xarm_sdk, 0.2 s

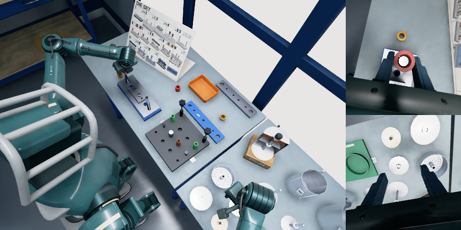R 401 -398 1056, 0 0 -100, 0 100 0, 62. L 415 409 993, 0 52 -85, 100 0 0, 33. Base. Camera 191 -316 1808, 29 38 -88, 80 -60 1
right.set_servo_cartesian([401.0, -398.2, 1055.9, -180.0, 0.2, -180.0])
right.set_gripper_position(475)
left.set_servo_cartesian([415.2, 408.8, 992.5, -179.8, -31.4, 89.7])
left.set_gripper_position(254)
base.move(0.0, 0.0, 0.0)

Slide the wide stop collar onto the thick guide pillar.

left.set_servo_cartesian([415.2, 408.8, 964.5, -179.9, -31.5, 89.8])
left.set_gripper_position(0)
base.move(-0.2, 0.3, 0.0)
